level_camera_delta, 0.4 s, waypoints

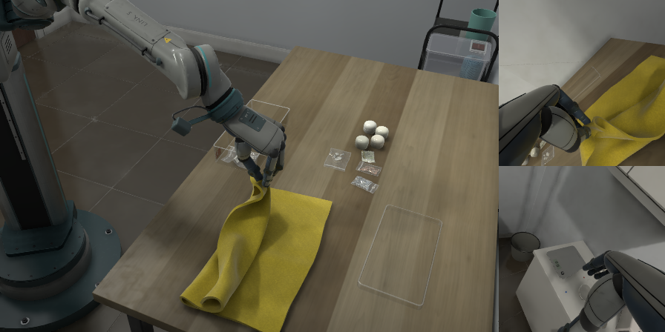R -614 304 628, 0 100 0, 4 0 -100, 93, tips 15 -10 122, 21 103 119, 4 105 123, -13 105 119, -28 101 98. L 31 557 643, 11 99 3, -92 9 39, 0, tips 14 -40 122, 22 -53 121, 2 -51 125, -13 -48 120, -28 -50 106. Camera 658, 1 63 77, 100 -1 0

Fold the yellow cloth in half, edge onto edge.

R500500500500500500500 L552530504492490492500t508461475i497523489m504516491r500499500l500500500
